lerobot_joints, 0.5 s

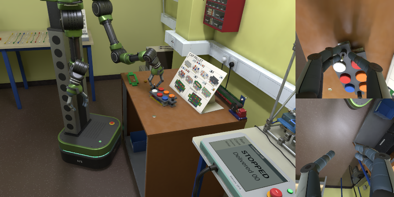R joints 55 -18 141 -30 -100 -120, 207 -467 75, 16 0 -99, 55 83 9, 50, tips 0 -34 146, 12 33 146, -12 33 146. L joints -32 25 88 -29 -92 -129, 571 -34 65, -9 -4 -100, 90 43 -10, 17, tips 0 17 144, 12 -17 146, -12 -17 146. Torso joints 517. Base. Camera 854 -1507 826, -19 84 -50, 97 24 4
{"right_j1.pos": 55.5, "right_j2.pos": -18.4, "right_j3.pos": 140.7, "right_j4.pos": -30.1, "right_j5.pos": -100.1, "right_j6.pos": -120.1, "right_grip.pos": 40, "right_thumb_x.pos": 0.0, "right_thumb_y.pos": -34.0, "right_thumb_z.pos": 145.7, "right_index_x.pos": 11.5, "right_index_y.pos": 33.1, "right_index_z.pos": 146.4, "right_middle_x.pos": -11.5, "right_middle_y.pos": 33.1, "right_middle_z.pos": 146.4, "left_j1.pos": -31.8, "left_j2.pos": 25.3, "left_j3.pos": 87.6, "left_j4.pos": -28.5, "left_j5.pos": -92.5, "left_j6.pos": -129.2, "left_grip.pos": 14, "left_thumb_x.pos": 0.0, "left_thumb_y.pos": 17.1, "left_thumb_z.pos": 143.8, "left_index_x.pos": 11.5, "left_index_y.pos": -17.0, "left_index_z.pos": 145.7, "left_middle_x.pos": -11.5, "left_middle_y.pos": -17.5, "left_middle_z.pos": 146.0, "t1.pos": 517.3, "forward.pos": 0.0, "left.pos": 0.0, "turn_left.pos": 0.0}

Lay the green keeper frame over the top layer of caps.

{"right_j1.pos": 55.5, "right_j2.pos": -18.4, "right_j3.pos": 140.7, "right_j4.pos": -30.1, "right_j5.pos": -100.1, "right_j6.pos": -120.1, "right_grip.pos": 40, "right_thumb_x.pos": 0.0, "right_thumb_y.pos": -33.9, "right_thumb_z.pos": 145.9, "right_index_x.pos": 11.5, "right_index_y.pos": 33.4, "right_index_z.pos": 146.4, "right_middle_x.pos": -11.5, "right_middle_y.pos": 33.4, "right_middle_z.pos": 146.4, "left_j1.pos": -31.7, "left_j2.pos": 27.6, "left_j3.pos": 91.5, "left_j4.pos": -28.8, "left_j5.pos": -98.0, "left_j6.pos": -132.2, "left_grip.pos": 31, "left_thumb_x.pos": 0.0, "left_thumb_y.pos": 27.8, "left_thumb_z.pos": 144.7, "left_index_x.pos": 11.5, "left_index_y.pos": -28.1, "left_index_z.pos": 146.7, "left_middle_x.pos": -11.5, "left_middle_y.pos": -28.5, "left_middle_z.pos": 146.0, "t1.pos": 517.3, "forward.pos": -0.1, "left.pos": 0.1, "turn_left.pos": 0.0}
